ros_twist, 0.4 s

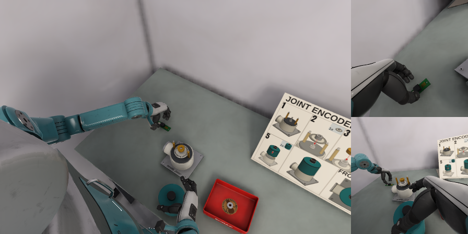R 285 30 125, -14 77 -62, 98 18 0, 96, tips 15 -13 123, 24 106 124, 7 106 125. L 454 344 39, 0 0 -100, -96 -28 0, 36, tips 15 -22 124, 24 -72 125, 6 -73 125. Base. Camera 189 -201 893, 31 50 -81, 79 -61 -7

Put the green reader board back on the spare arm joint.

right_twist: {linear: {x: 0.000, y: 0.000, z: 0.000}, angular: {x: 0.00, y: 0.00, z: 0.00}}
right_gripper: {position: 0.096}
right_thumb: {thumb_x: 0.000, thumb_y: 0.000, thumb_z: 0.000}
right_index: {index_x: 0.000, index_y: 0.000, index_z: 0.000}
right_middle: {middle_x: 0.000, middle_y: 0.000, middle_z: 0.000}
left_twist: {linear: {x: -0.001, y: 0.001, z: -0.048}, angular: {x: 0.00, y: 0.00, z: 0.00}}
left_gripper: {position: 0.027}
left_thumb: {thumb_x: -0.001, thumb_y: 0.002, thumb_z: 0.001}
left_index: {index_x: -0.001, index_y: 0.003, index_z: 0.001}
left_middle: {middle_x: 0.000, middle_y: 0.004, middle_z: 0.002}
cmd_vel: {linear: {x: 0.000, y: 0.000}, angular: {z: 0.000}}
